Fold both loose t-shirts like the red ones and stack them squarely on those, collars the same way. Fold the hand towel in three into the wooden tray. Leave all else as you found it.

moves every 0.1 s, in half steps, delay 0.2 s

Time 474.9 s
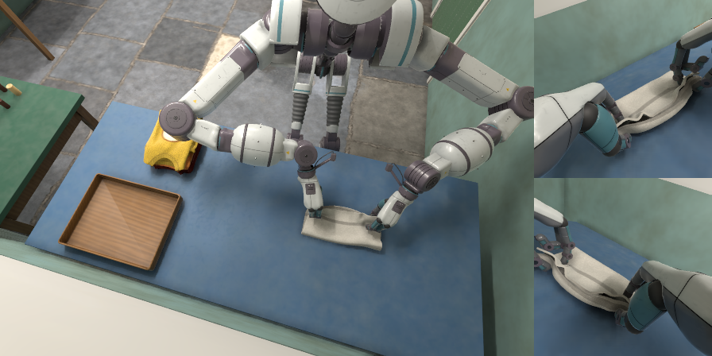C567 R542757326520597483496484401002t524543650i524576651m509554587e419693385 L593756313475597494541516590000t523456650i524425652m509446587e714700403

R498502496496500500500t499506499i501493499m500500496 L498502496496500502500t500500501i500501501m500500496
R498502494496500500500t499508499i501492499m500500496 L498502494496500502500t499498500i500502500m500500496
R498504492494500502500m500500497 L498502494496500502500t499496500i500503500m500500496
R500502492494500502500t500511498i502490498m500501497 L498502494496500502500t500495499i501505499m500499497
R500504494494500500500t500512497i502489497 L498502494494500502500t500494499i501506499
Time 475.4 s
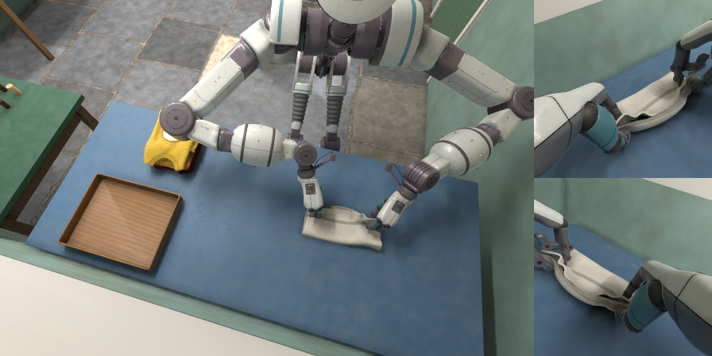C567 R541756325520596479496480402001t523542651i524574653m509554581e419694386 L592756312473596491540520589000t523456651i524426653m509446581e714700403

R500504494494500500500t500514496i502487496m500502499 L498502494494500504500t500492498i501508498m500498499
R498504496492500500500t500514496i502486496e500504502 L498502496492500504500t500489497i501511497
R500502494492500500500t500516495i502484495 L498502496492500504500t501485496i502514495
R500504494490500500500t500518494i503481494 L498502494492500504500t501482494i503518493
R500504494490500502500t500520493i503480493 L498504494492500504500
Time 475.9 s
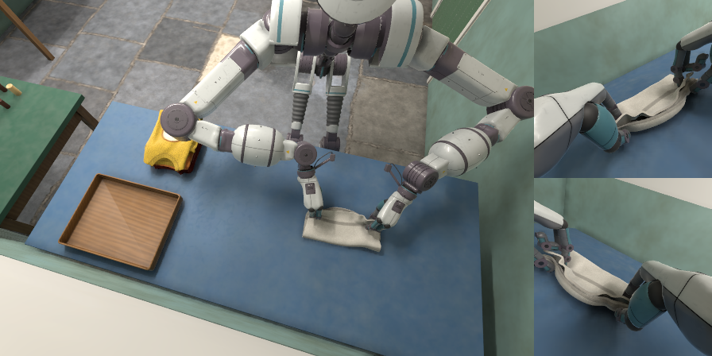C567 R541756323520594473496474404001t523544652i524574654m509556579e419695386 L592756311471594485540526588000t523454651i524427653m509444579e715701405

Ri503481493 Li503518494
Rt500519494 Lt501485495i503517494
Rt500518494i503483494 Li503516494
Rt500519494i503481493 Lt501483494i503518493
Rt501520493i504480493 Lt501482494i503520493
Rt501521493i504479492 Lt501481493
hold
Li504521492
Rt500521492 Lt502480493
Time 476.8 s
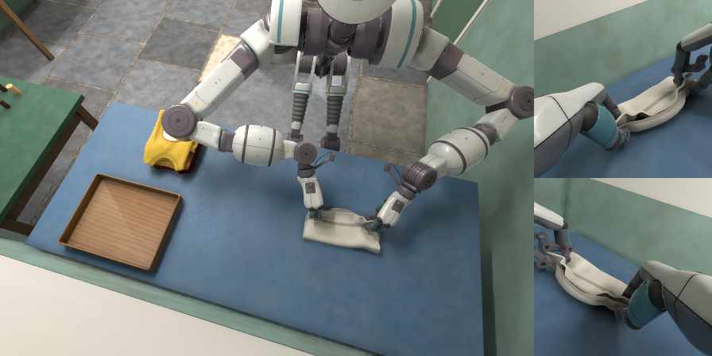C567 R541756323519593469497469405000t524545652i525573654m509556579e419696386 L592756310469593482539530587000t523453652i525427654m509444579e715702406

Ri503478492
Lt501480493
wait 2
Rt500522492i503478491
Lt501480492
R500496498 L498494498498500502500
R498480496498500500500 L498478496
R498462494e496478498 L498464494498500500500t501482493i503520492
R498452494496500500500t500516494i503483494m500500499e496470496 L498454494496500500500t500486495i502516494
R498448492496500502500t499509497i501490497 L498452494t499491498i500511497m500500499
R498448492496500502500i501491497 L498452492496500502500t499491497
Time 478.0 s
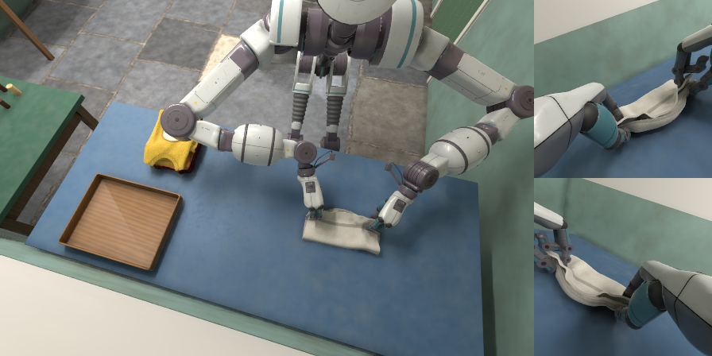C567 R541751322519593468496468405000t523545652i524573654m509556579e419693386 L591751309469593480539531587000t523453652i526427654m509444579e715700406

R498446490t499509498i501490497 L498450490t500492498i501510497e502478492
R498446488498498500500 L498446488496500500500i502511497
R497442484498498500500e494460498 L496444488496498500500
R495442482496498502500t500510497e494458498 L494444486t500491497m500500501
R493438476496498502500i502489497e490460502 L495442482498498502500
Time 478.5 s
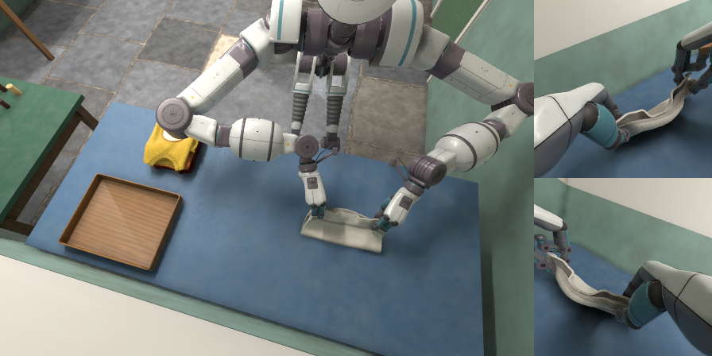C567 R541738319519592466497466406001t523544653i524574655m509556578e417685385 L591738307468592477538535586000t522454653i524426655m509444578e716696404

R493440474498496500500e494464504 L495442480498496502500t500490497
R491442472498496500500e492464506 L493444478498496500500
R489446470e490464506 L489446478498498500500
R485446465498496500500 L487448474498498500500
R479450463 L483448471498496500500
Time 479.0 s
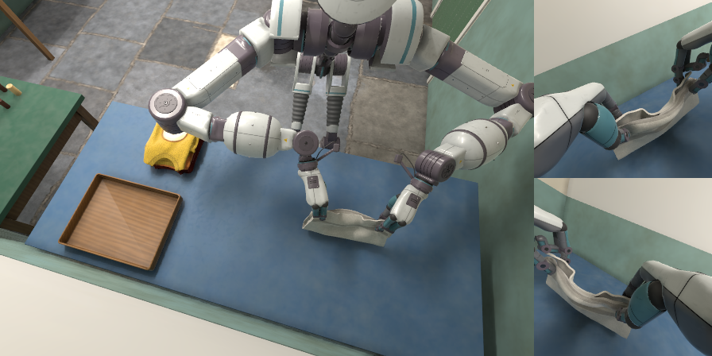C567 R539723313519591464500463407001t523544653i524574655m509556578e416676386 L589724302468591475536536586000t522454653i524426655m509444579e714694399

R475450463498496500500 L477448467498496500500
R469452461500496500500 L473450465498496500500
R465452459500496500500e481468521 L467454463498496500500
R463456455e483466519 L465456463500496500500
R463460455498496500500 L463460461500496500500
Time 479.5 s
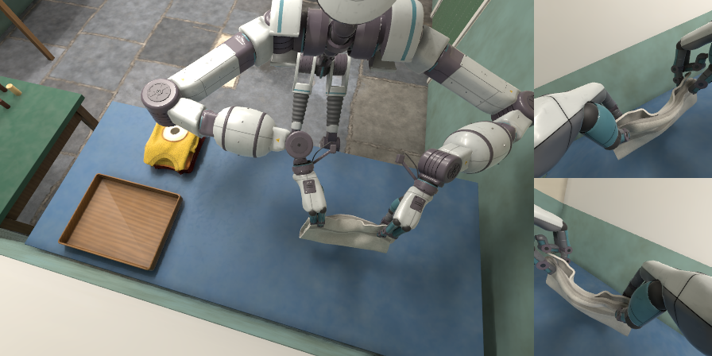C567 R533710303520591464503463407001t523544653i524574655m509556578e412669390 L584711294469591473533537587000t522453653i524426655m509444579e707695388

R463466455 L465464461
R463470455500496498500t500512496i502487496 L465470461498496500500
R466474453t499511497i501489497 L465472459e460496453
R466478453500496500500i502488496 L465478459498496500500t501489497i502513496
R466480453i502489497e496488506 L465480457t501491497i502512496
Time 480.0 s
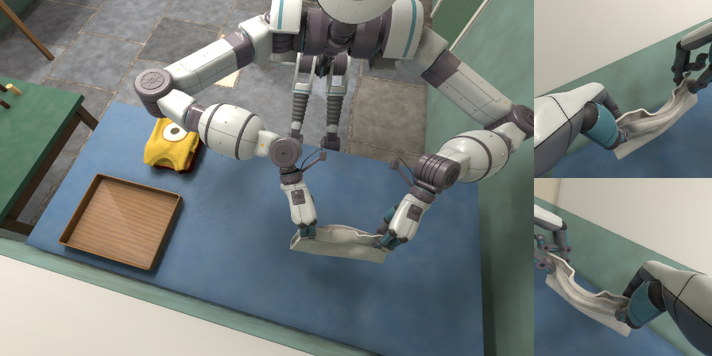C567 R524701292521591465505463407001t523544653i524574655m509556578e410664393 L575701285469591472531537588000t522453653i524426655m509444579e696695375

R466480453498498500500t499512496i502487496e496488506 L467484455500496500500
R466482453498498500500t499511497i501489497e498488504 L467482455
R466486453 L467484457t501489497i502513496
R467486455500498500500 L467484459498498500500
R469488457t499512496i502488496 L469488461498496500500t500490497i501512496
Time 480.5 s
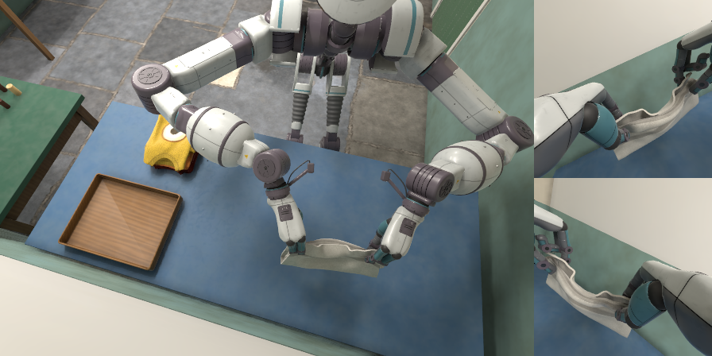C567 R515696280521591465508463407001t523544653i524574655m509556578e409661394 L566697273470591472529537588000t522453653i525427655m509444579e685694364

R469486457498498498500 L469488461i501512496
R471486459498498498500 L471488463498498500500
R473486463498498500500e502490498 L473486465498498500500
R479488471 L481488473
R490494486500498500500 L490494488
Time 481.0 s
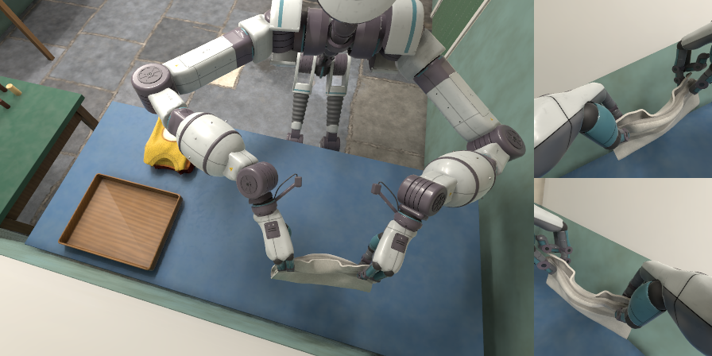C567 R507693269523591466509463408001t523544653i524573655m509556578e410660393 L558694263471591471527537589000t521453653i524426655m509444579e675694357

R496500496
L500500500
L500500500
hold
Rt499514496i502486496
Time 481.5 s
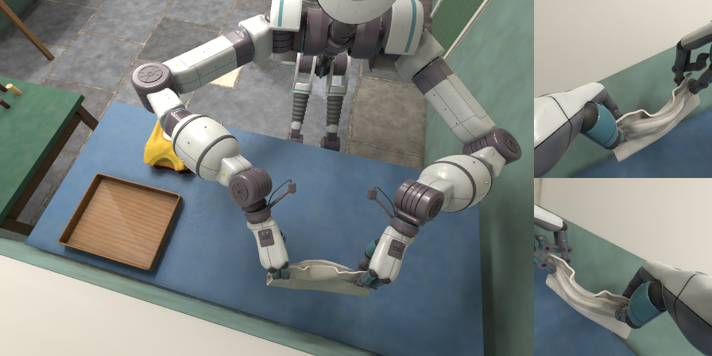C567 R505692266523591466510463408001t523544653i524573655m509556578e410659393 L557692261471591470526538589000t521453653i524426655m509444579e673694355

Rt500516495i503484495
Rt499512496i502488496
hold
hold
hold
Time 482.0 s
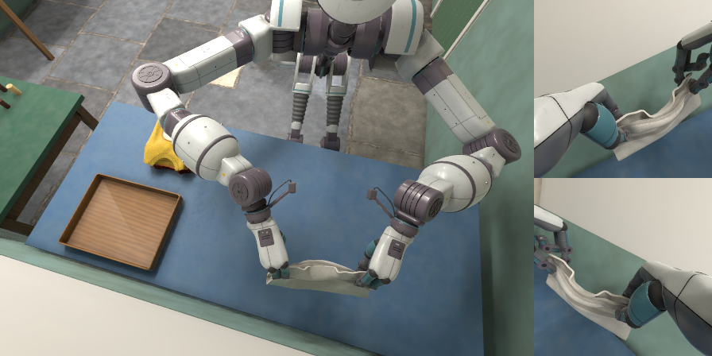C567 R505692266523591466510463408001t523544653i524573655m509556578e410659393 L556692261471591470526538589000t521453653i524426655m509444579e673694355

hold
hold
hold
hold
hold
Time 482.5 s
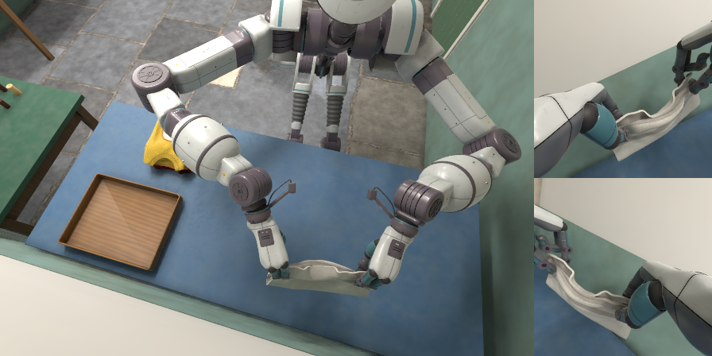C567 R505692266523591466510463408001t523544653i524573655m509556578e410659393 L556692261471591470526538589000t521453653i524426655m509444579e673694355

B500499500
B499496500
B499494499
B498492499
Rt499513496i502487496 B498490499
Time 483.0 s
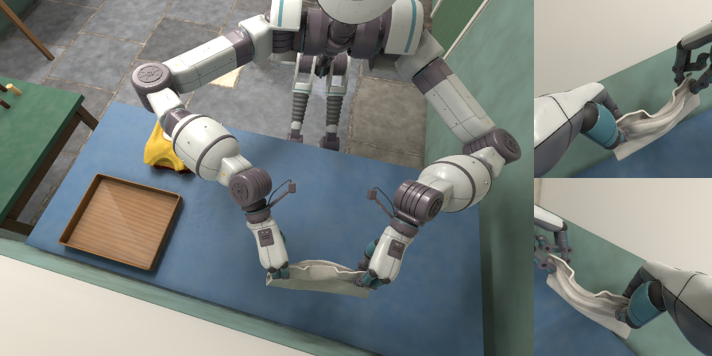C567 R505692266523591466510463408001t523544653i524573655m509556578e409659393 L556693261471591470526538589000t521453653i524426655m509444579e672694356

Rt499512497i502488497 B498487499
B498484498
B497482498
Rt499513496i502487496 B496480498
B496479498
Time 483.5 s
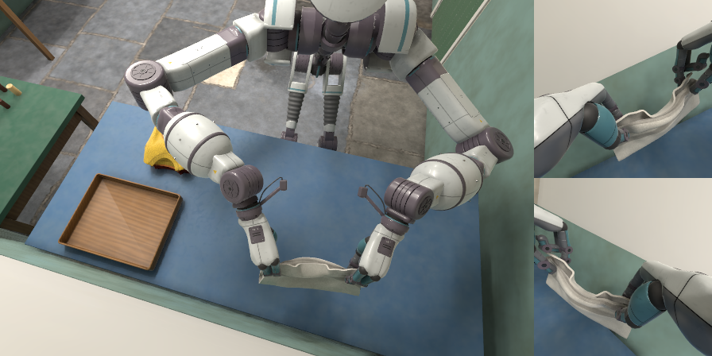C567 R498692268523591466509463408001t523543654i524573655m509556578e402659396 L549692263470591470527538589000t521453653i524426655m509444579e665694357

B495477497
B495475497
B495472497
B495470497
B494469497
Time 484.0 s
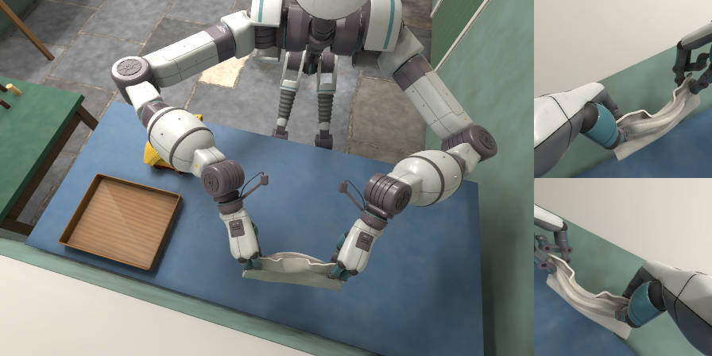C567 R484692272522591466509463408001t523544654i524573655m509556578e389659401 L535692266470591471528538588000t521453653i524426655m509444579e652694360

B494467497
B494466496
B493464496
B493463496
B493462496
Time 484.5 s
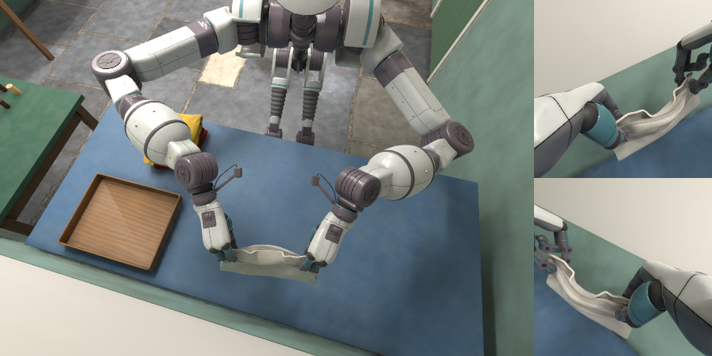C567 R466692278522591465508463407001t523544654i524573655m509556578e372659408 L517692272470591471529538588000t521453653i524426655m509444579e634694363

B493461496
B492460496
B492459496
B492458495
B492457495
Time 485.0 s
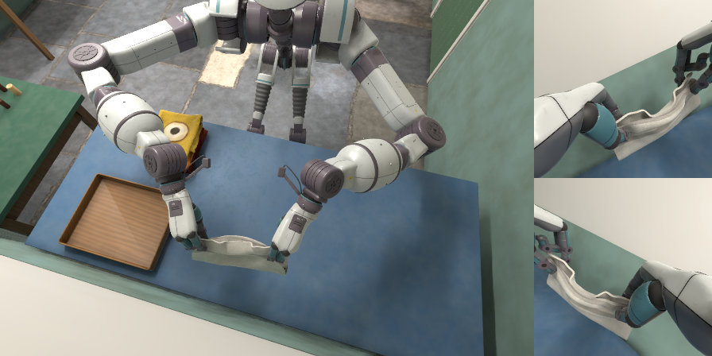C567 R444692285522591465506463407001t523544654i524573655m509556578e351659417 L494692278470591472530538588000t521453653i524426655m509444579e613694369

B492457495
B492457496
B492457495
B492456495
B492457495
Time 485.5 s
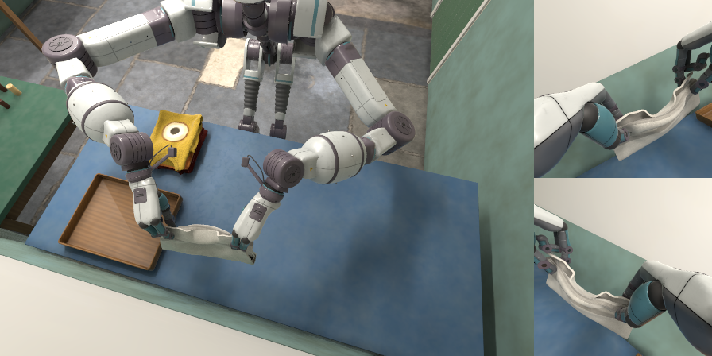C567 R419692294521591465505463407001t523544654i524573655m509556578e329659427 L470692286469591472531538587000t522453653i524426655m509444579e589694374

B492457496
B492457496
B492457496
B492458495
B492459495
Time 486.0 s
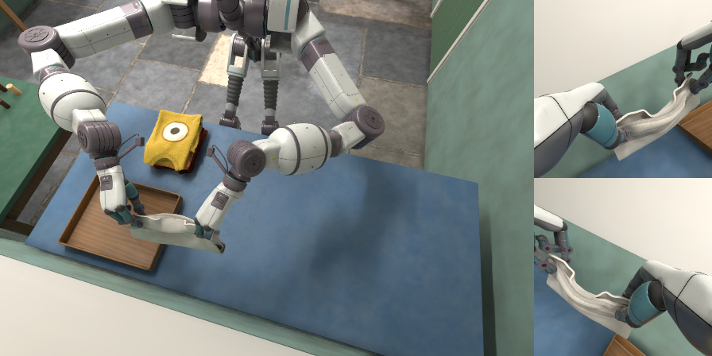C567 R395692303520591464503463407001t523544654i524573655m509556578e307659437 L445692294469591472533538587000t522453653i524426655m509444579e566694380

B493460496
B493461496
B493462496
B493463496
B493465496
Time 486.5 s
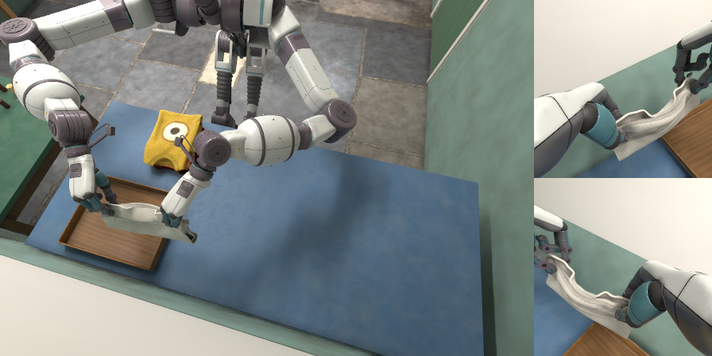C567 R372692312520591464502463407001t523544654i524573655m509556578e286659447 L422692302468591473534538586000t522453653i524426655m509444579e545694386

B494466496
B494467496
B494469497
B494471497
B495473497
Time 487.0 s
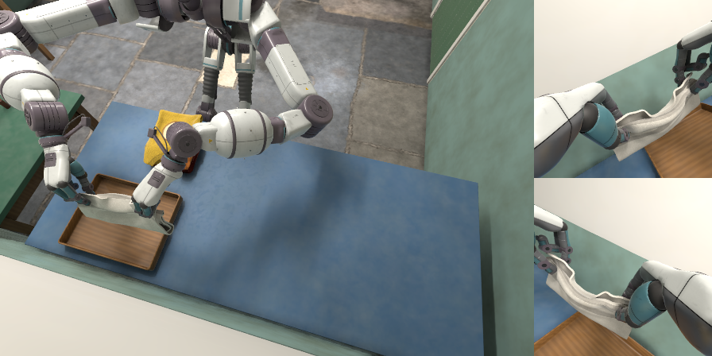C567 R352692319519591464500463407001t523544654i524573655m509556578e269659456 L403692309468591473535538586000t522453653i524426655m509444579e527694392

B496475497
B496477498
B496478498
B496480498
B497483498
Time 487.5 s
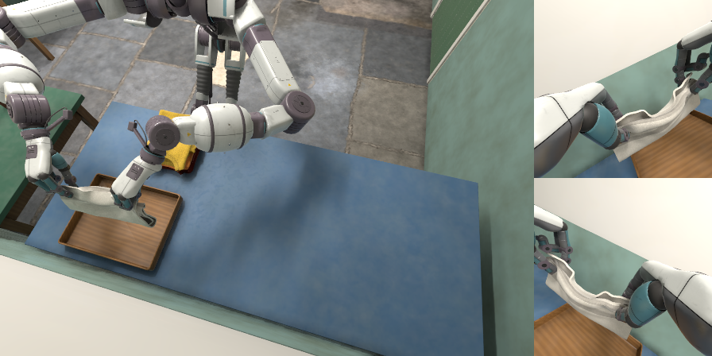C567 R338692325519591464500463407001t523544654i524573655m509556578e257659462 L388692314468591474536538585000t522453653i524426655m509444579e514694396

B497485498
B498488499
B498490499
B499492499
B499494499
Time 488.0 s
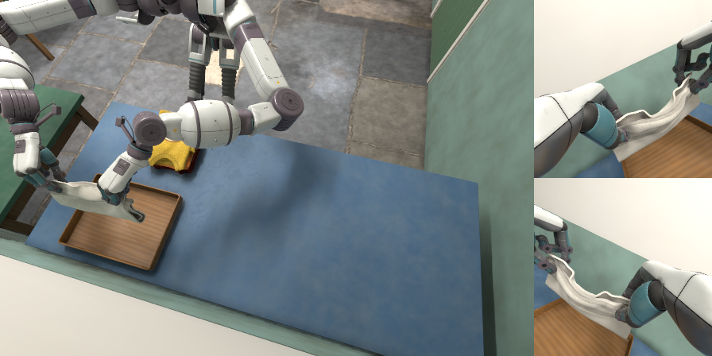C567 R329692329519591463499463407001t522544654i524573655m509556578e250659466 L380692318468591474537538585000t522453653i524426655m509444579e506694398

hold
hold
hold
hold
hold
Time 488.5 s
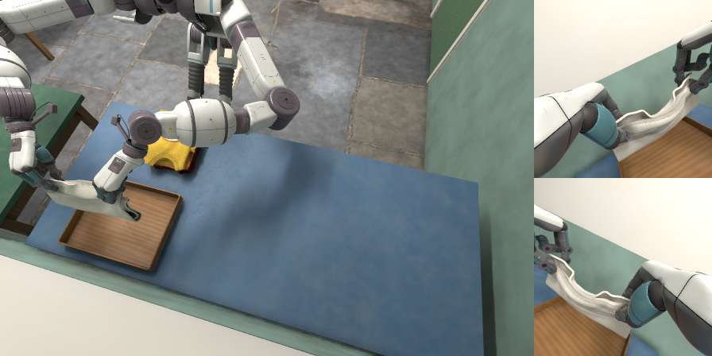C567 R327692330519591463499463407001t522544654i524573655m509556578e248659467 L377692319468591474537538585000t522453653i524426655m509444579e505694398

hold
hold
hold
hold
R498508494 L498508492
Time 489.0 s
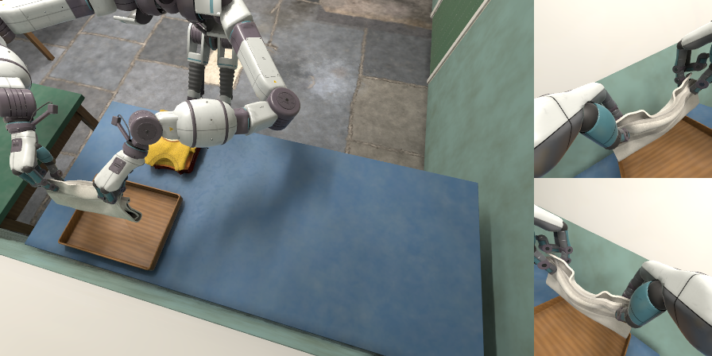C567 R327692330519591463499463407001t522544654i524573655m509556578e248659467 L377692318467591474537538585000t522453653i524426655m509444579e505694398

R496516486498502500500 L497514484498502500500
R495522480 L495520478
R495524480498502500500 L493520476
R495522480498504502500 L493522476498504502500
R495522480 L495522476
R495524478498504500500 L495522474
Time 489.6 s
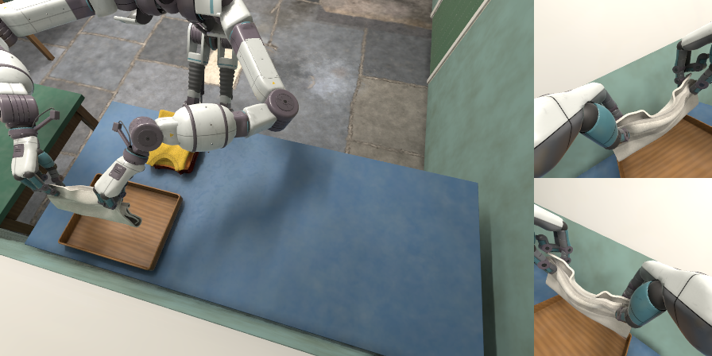C567 R326696326518591462498462408001t522544654i524573655m509556578e249662464 L376696314467591474538538584000t522453653i524426655m509444579e503696398

R495526476 L495522472498502500500
R495528476498502500500 L493524472498504500500
R493528476498504502500e508512486 L493526472
R495530478496504502500e508510486 L493528474498502502500e490508498
R497528480e506514490 L495528476496504502500
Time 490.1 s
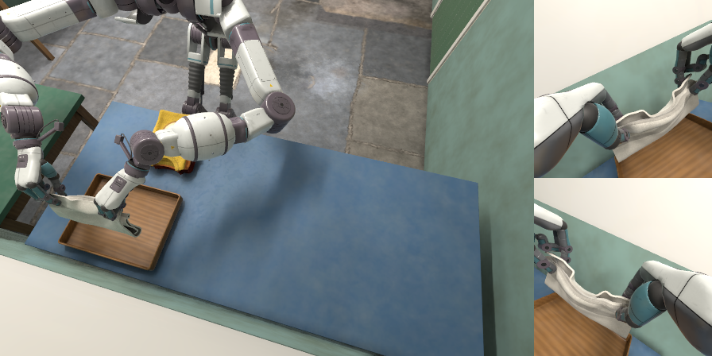C567 R325703320517590461495461408001t522544654i524573655m509556578e252666461 L375702307466590474540539583000t522453653i524426655m509444579e500699397

R495530480498502500500e508518488 L497528476
R493534478e508520488 L495534478
R493534476498500500500e508518488 L493534476498500500500
R493536478 L493536476
R495536480 L493536478
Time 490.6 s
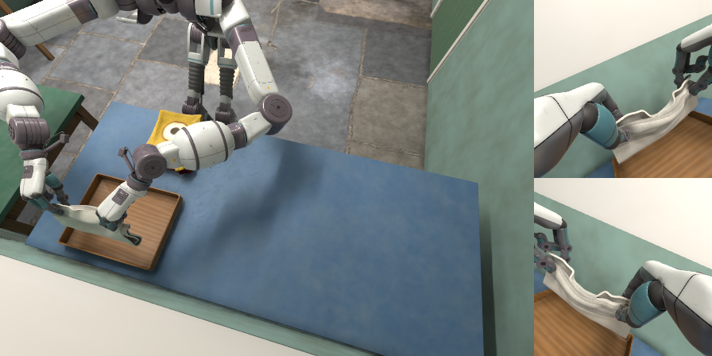C567 R323711314516590459494460409000t522544654i524573655m509556578e254670457 L373710301465590473542541581000t522453653i524426655m509444579e497701397

R495536482498500502500 L495536480498500502500
R496538486 L497540484
R498536490 L496538488
R498538496498500500500 L496538492498500500500
R500536500496500500500e502524500 L498538498496500500500
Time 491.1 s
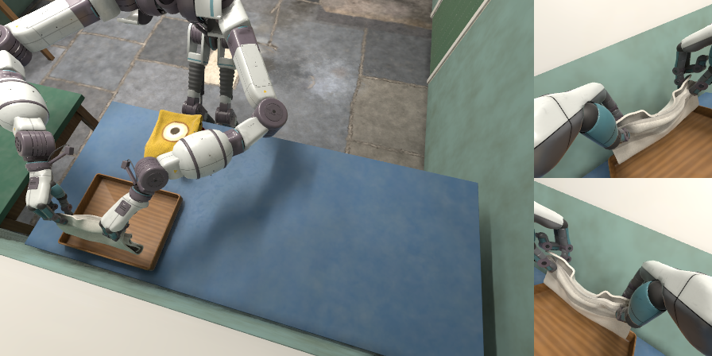C567 R322720309515590459494459409000t522544654i524573655m509556578e256675455 L372720295465589472541541581000t522453653i524426655m509444579e494706397

R500538506e500520502 L502540504
R504536510 L504536510496500502500
R504534514498500500500 L504536514
R506530514 L504532514e512514510
R503524518 L503526518
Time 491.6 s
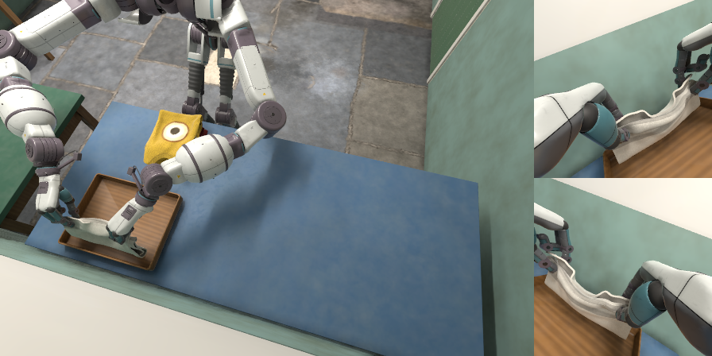C567 R322730310515589457494458410000t522544654i524573655m509556578e256681456 L372729296464589470541543580000t522453653i524426655m509444579e495712400

R505522522 L507522522
R505518526 L507518528
R509516528 L509516528t500489497i502513496
R507516526 L507518526t500491497i502512496
R507514522 L505514522t501488496i503514495
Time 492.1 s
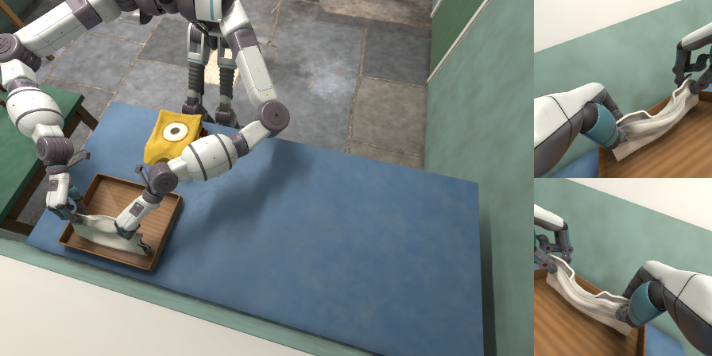C567 R324735316515589456494457410000t522544654i524573655m509556578e254686460 L373735301464588470541544580000t522453653i524426655m509444579e499715403

R504510514 L504508514t500491497i502512496
L502504506
Lt500491497
R498500498
L500500500
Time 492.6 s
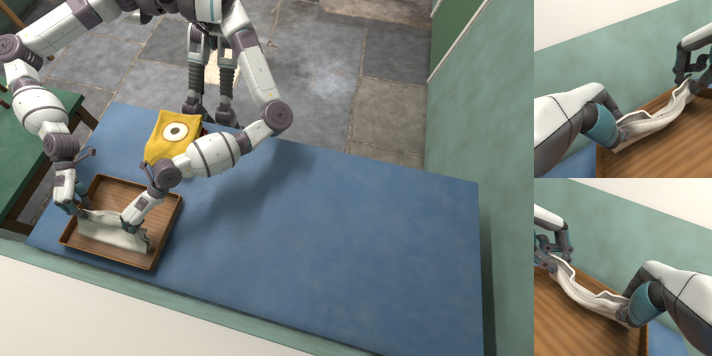C567 R325738319515589456494457410000t522544654i524573655m509556578e253688462 L374738305464588470541544580000t522453653i524426655m509444579e501717405

R500502502 L500502502
R504508510502500500500 L502508510502500500500
R505514518e496498506 L505514516
R505518522504500500500 L507520522504500498500
R505520524504500498500 L507522524504500498500
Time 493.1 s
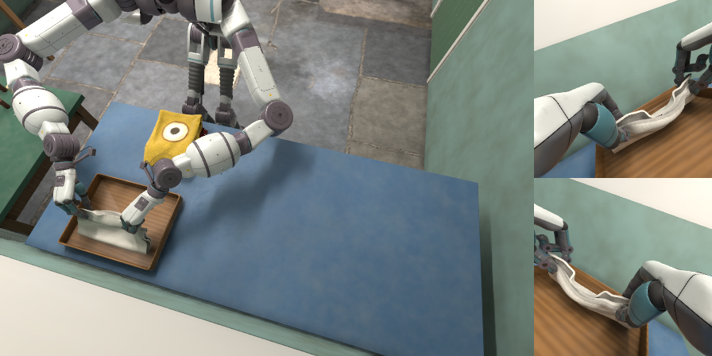C567 R325739321515589457494458410000t522544654i524573655m509556578e252688462 L374739306464589471541543580000t522453653i524426655m509444579e502718405

R507524524506500498500 L507524526506500498500
R507526524 L507524526
R507526524506500498500 L505524524506500498500
R507528524506500498500 L505528522506500498500e512502506
R505526520506500498500 L505528520506500498500
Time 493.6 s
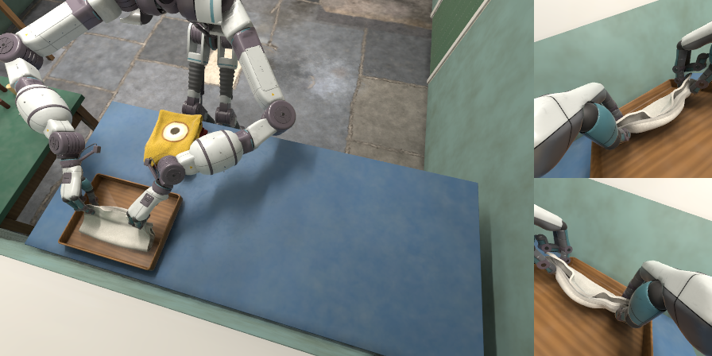C567 R327745327516590460494461408000t522544654i524573655m509556578e251690465 L376745312465590474542540582000t522453653i524426655m509444579e504720408

R505528518506500498500 L505526520506500498500
R503524516506500498500 L505524516506502498500
R504520514 L504520514
R502512508 L502512508502500500500
R502504504
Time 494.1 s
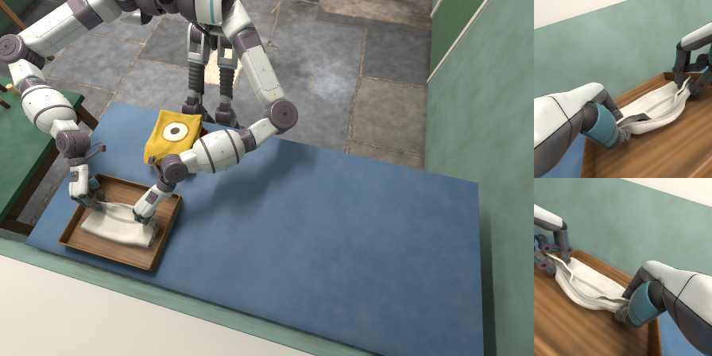C567 R328751332517592465493466406000t522544654i524573655m509556578e251692466 L378752317467592479543535584000t522453653i524426655m509444579e507721410

hold
hold
R500498500502500500500m500500501e500486496 L500498500502500498500
R500496500504500498500t500509497i501491497m500498504 L502496500504500498500t500495499i501508498m500500502
R500494500506500498500t499501499i500499499m500498511 L502494500504500498500t499502500i500501499m500502508
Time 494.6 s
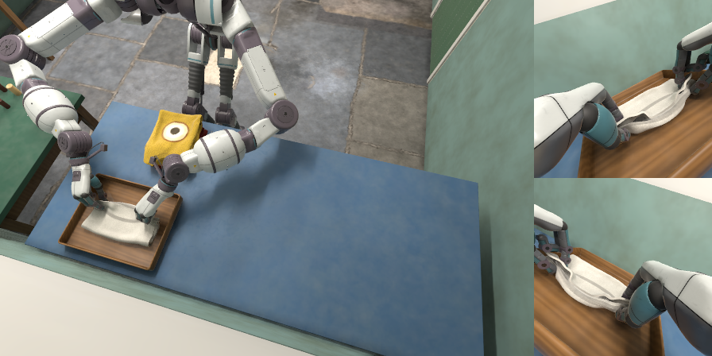C567 R328752333517592466493466406001t522544654i524573655m509556578e250692466 L378752318467592479542534584000t522453653i524426655m509444579e507721410

R500500504t499500500i500500499m500499512 L502498502504500498500t499504500i500499500
R500498504504500500500t500497500i500504500m500500509 L502498504504500498500t499508500i499496500
R500500506504500498500t500499500i500501500m500501505 L502500506504500500500t500504500i500499500m499500503
R500498506504500498500t500496499i500504500 L504500506504500500500t500506500i500496500m499500503
R502500508504500498500t500499499i500500499 L504502506504500498500t500502500i500499500
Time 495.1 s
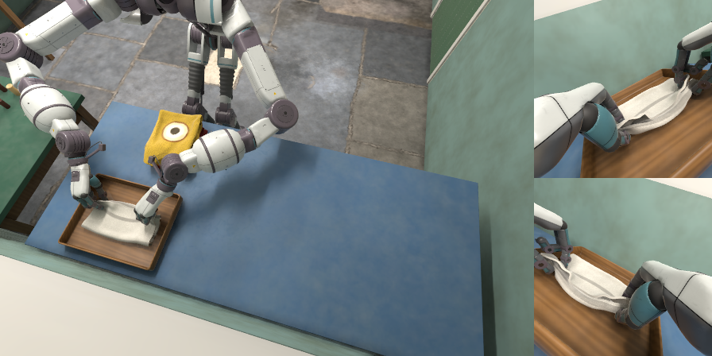C567 R328752333518593469492470405006t521540654i524577655m509554591e250689466 L378752319468593483543530585006t521461653i523423655m509446587e507719409

R502500508504500500500t500495499i499504499 L504500506504500498500t500504500i499496500m500500503
R500502508504500500500t500498500i499502500 L502502506504500498500t500501500i499499500m500500503
R500500506504500498500t500496500i499506500 L504502506504500498500t500504500i499496500
R500500506504500498500i499503500 L504502506504500498500t500501500i500499500m500500502
R500500506504500498500t500495500i499505500 L504500506504500500500t500504500i499496500
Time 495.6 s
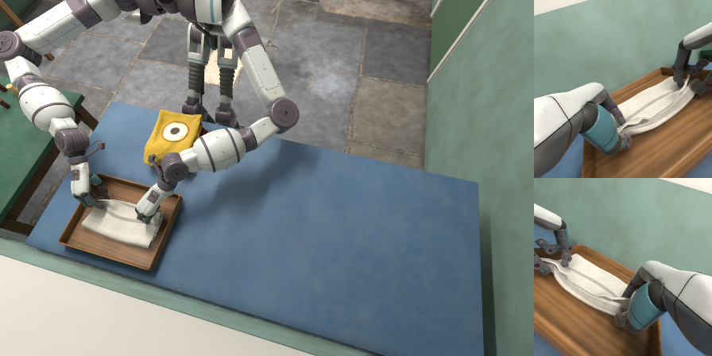C567 R329752336519594472492473404012t521536653i523581655m509555592e250688466 L379752321469594486543527586011t521464653i523420655m508446591e507719409

R500502508506500498500t500498500i500501500 L504500506504500500500t501500500i500499500m500500501
R500502508t500495500i499504500 L504500506504500498500t500504500i499496500
R502500506504500500500t500493500i499506500 L502500506504500498500t500506500i499493500
Rt501490500i499509500 Lt500510500i499490499
R500498502t501499500i500501500 L502498502t500499500i500500499
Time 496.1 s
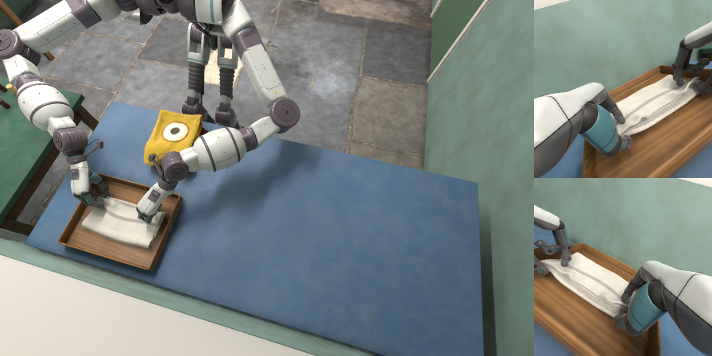C567 R329752338520595476492477403021t521529653i522587655m509555592e250687466 L380752322470595489543524587018t521469653i522415655m508446593e508718409

R500484502t500499500i500501500 L502482502t501500500i500500499
R500464504t500499500i500501500 L502464504t500501500i499499500
R502452504t500494500i500506500e492472506 L500452504t500507500i499493500
R502452506t500498500i500501500e494470504 L502454504t500503500i500498501e504474490
R502454504t500497500i500503500 L502454504t500504500i499497500
